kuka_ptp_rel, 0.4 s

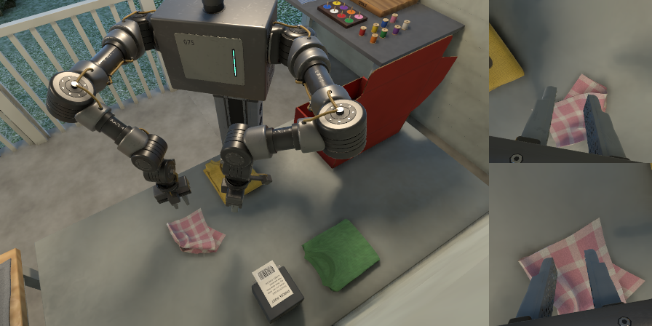R joints 99 4 -128 99 -47 4 -28, 480 -51 878, -1 8 -100, -52 85 8, 30. L joints 98 26 -108 115 -69 -3 93, 478 156 961, 7 -8 -99, 99 10 6, 30. Torso joints 780. Base. Camera 866 322 1777, -55 -18 -82, -25 97 -5

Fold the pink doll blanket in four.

R: PTP_REL {A1 0.11, A2 -0.90, A3 0.25, A4 -0.16, A5 -0.42, A6 0.71, A7 -15.36}
L: PTP_REL {A1 0.20, A2 1.19, A3 0.54, A4 2.56, A5 -0.15, A6 -1.07, A7 4.81}
SET_torso({t1 -4.1})
